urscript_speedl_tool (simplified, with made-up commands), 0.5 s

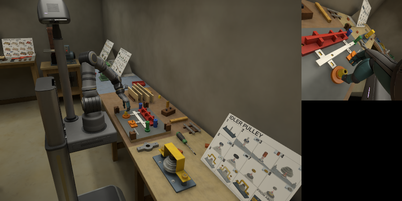R -164 674 1306, 3 100 1, 57 -1 -82, 41, tips 13 12 105, 18 66 106, 4 66 106. Base. Camera 765, 1 42 91, 100 -2 0

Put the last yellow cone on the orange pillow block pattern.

speedl(in_tool([0.001, 0.000, -0.060, 0.00, 0.00, 0.00]), a=5)
rq_move(126)
set_thumb([0.000, 0.000, 0.000])
set_index([0.000, 0.000, 0.000])
set_middle([0.000, 0.000, 0.000])
set_base([0.000, 0.000, 0.000])
